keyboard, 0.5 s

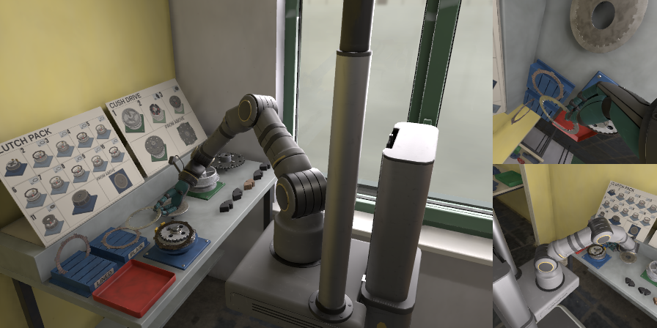R -283 628 1039, -65 1 -76, 0 100 1, 0, tips 13 35 105, 20 46 105, 5 44 106. Base. Camera 744, -1 42 91, 100 2 0

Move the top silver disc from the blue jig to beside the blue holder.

> a35 f45 s6 i3 e5 l3
